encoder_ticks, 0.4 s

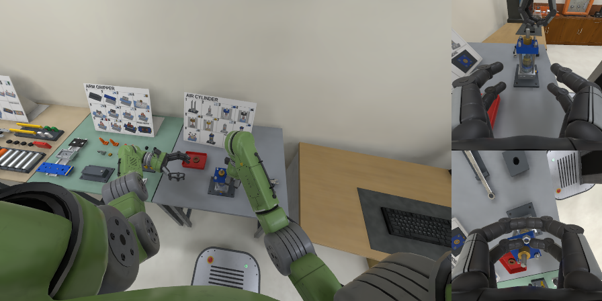R joints -31 -16 68 61 118 149 -11, 426 11 181, 0 -1 -100, -95 33 -1, 0, tips 18 -5 129, 18 4 129, -18 11 131, -18 -12 131. L joints 39 17 41 11 134 -165 41, 461 259 160, 0 -97 -26, -100 0 0, 72, tips 18 44 147, 18 -44 147, -18 -43 147, -18 44 146. Torso joints 818. Base. Camera 105 12 835, 58 8 -81, 14 -99 0
1690,1865,2819,2746,3395,3742,1926,0,18,-5,129,18,4,129,-18,11,131,-18,-12,131,2487,2244,2518,2172,3577,170,2520,72,18,44,147,18,-44,147,-18,-43,147,-18,44,146,818,0,0,2048

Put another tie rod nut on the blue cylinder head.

1658,1925,2751,2738,3439,3696,1951,0,18,13,114,18,-24,105,-18,-20,105,-18,19,105,2487,2240,2523,2172,3578,170,2521,72,18,44,147,18,-44,147,-18,-44,147,-18,44,147,818,0,0,2048
